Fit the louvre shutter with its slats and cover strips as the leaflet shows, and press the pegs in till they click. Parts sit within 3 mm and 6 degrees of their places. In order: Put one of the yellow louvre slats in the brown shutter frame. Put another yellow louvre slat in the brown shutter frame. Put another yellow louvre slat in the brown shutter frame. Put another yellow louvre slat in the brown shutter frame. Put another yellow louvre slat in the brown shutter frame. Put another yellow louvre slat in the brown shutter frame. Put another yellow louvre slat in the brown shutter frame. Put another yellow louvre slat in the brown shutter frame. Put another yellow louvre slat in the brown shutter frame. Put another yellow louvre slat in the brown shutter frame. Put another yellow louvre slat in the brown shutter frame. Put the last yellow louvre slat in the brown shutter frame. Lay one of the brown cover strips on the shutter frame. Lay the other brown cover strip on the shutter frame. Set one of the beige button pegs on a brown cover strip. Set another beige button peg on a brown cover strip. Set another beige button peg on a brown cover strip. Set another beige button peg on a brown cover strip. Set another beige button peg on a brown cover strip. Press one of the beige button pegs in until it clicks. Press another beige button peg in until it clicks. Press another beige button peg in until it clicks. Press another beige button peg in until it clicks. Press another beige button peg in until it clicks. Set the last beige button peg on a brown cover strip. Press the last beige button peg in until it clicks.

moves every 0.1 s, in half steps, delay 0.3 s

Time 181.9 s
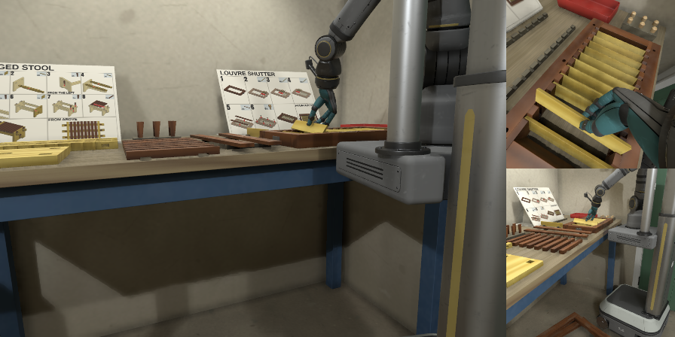C509 R543506494441578521580553530002t513532605i519546605m503547605e588412422

R500502503496496501500
R498504501493496501500
R497504503493496498500
R497504503493494498500
R497504503
R497502503496496498500
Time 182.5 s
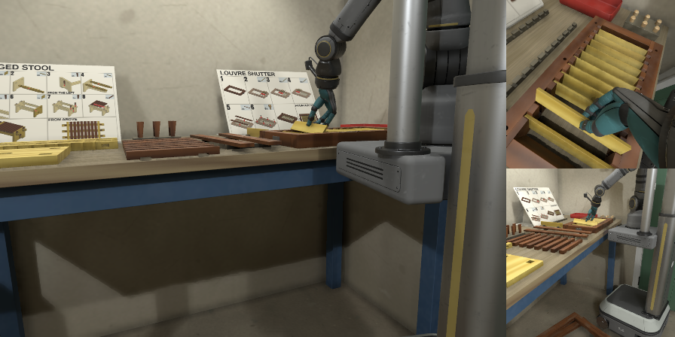C509 R543507494440579517579554530002t513532605i519546605m503547606e589412424

hold
hold
hold
R501500502t501507498i499496498
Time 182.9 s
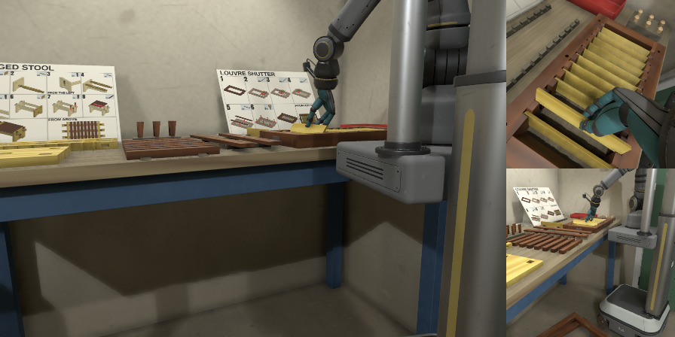C509 R542507494441580513579553530002t513532605i519546605m503547606e590412428

Rt500502499i500499499m500499499
Rt500499500i500501500m500501500
Rt500499500i500501500m500502500
Rt500498500i500502500m500502500
Rt500498500i500502500m500503500
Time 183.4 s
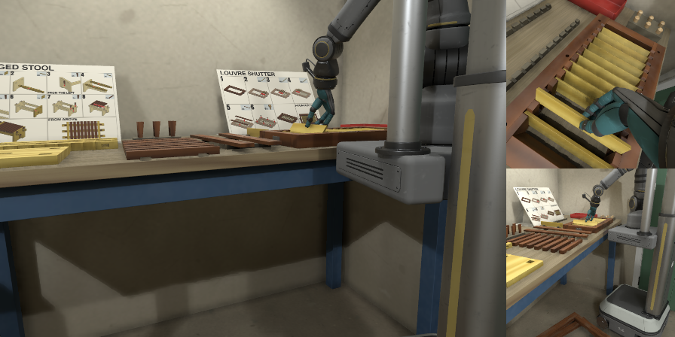C509 R542508494441580513579553530002t513532605i518547605m503547606e590412428

Rt500496500i500504500m500504500
Rm500503500
hold
hold
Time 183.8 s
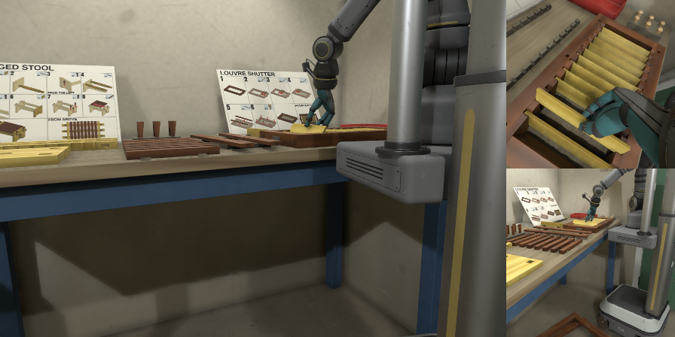C509 R542508494441580513579553530007t513529605i518549605m503550605e590412428

hold
Ri499500500m500499500
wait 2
R504496502
R507488505
R506476516
R499468530499500498500
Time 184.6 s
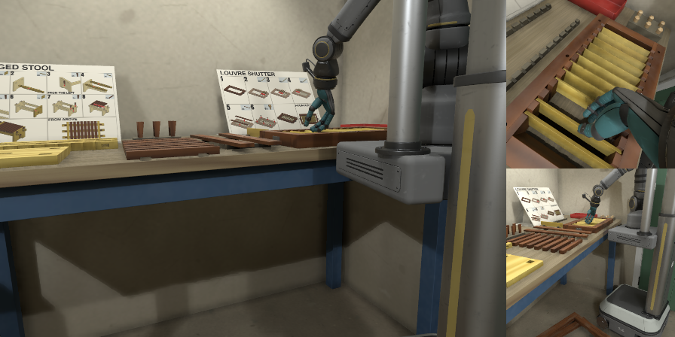C509 R542508494441580513579553530012t513527605i518552605m503551605e590412428

R485474544499500493500
R469480556502500490500e557504633
R453486568507500486500e557522670
R439488579511500480500e523544673
